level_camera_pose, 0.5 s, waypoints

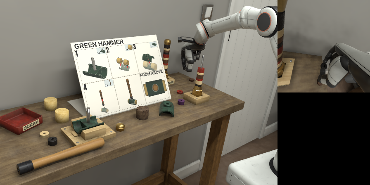R 294 515 1510, 0 100 5, -13 -5 99, 12, tips 24 41 154, 25 87 156, 9 63 92, -15 60 82, -31 59 74. Base. Camera 561, 3 41 91, 100 -7 0
R573629628500600505487495599012t500500500i500500500m500500500r500500500l500500500 B500500500

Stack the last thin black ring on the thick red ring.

R578593600499600504454496589000t500503499i500497499l501500500
